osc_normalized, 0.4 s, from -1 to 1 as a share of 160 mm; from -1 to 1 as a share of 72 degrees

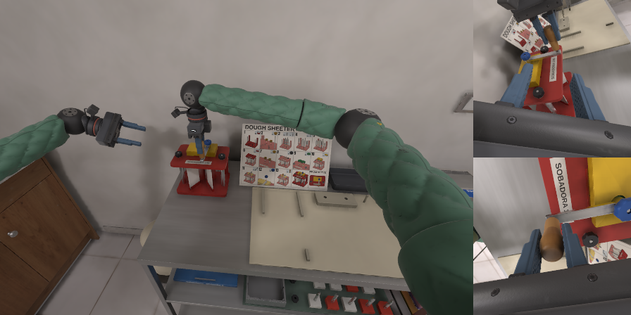R 818 -12 1132, 0 0 -100, 96 -29 0, 26. L 843 198 1196, -11 -94 -31, -79 27 -54, 50. Base. Camera 153 -14 1562, 79 -16 -59, -20 -98 0

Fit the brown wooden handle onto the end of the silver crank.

[0.003, -0.005, -0.059, 0.000, 0.000, 0.000, 1.00, 0.000, 0.000, 0.000, 0.000, 0.000, 0.000, 0.09, 0.000, 0.000, 0.000]
